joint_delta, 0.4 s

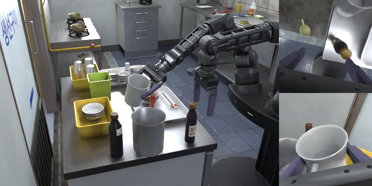R joints -29 40 -18 85 -32 -5 -1, 786 2 235, 86 33 -40, 47 -81 35, 97. L joints -29 26 -27 78 -9 80 6, 550 199 217, 0 0 -100, 0 -100 0, 110. Torso joints 536. Camera 1056 1050 777, -23 -86 -46, -96 27 -1

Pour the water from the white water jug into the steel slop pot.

R576552605402406527447491
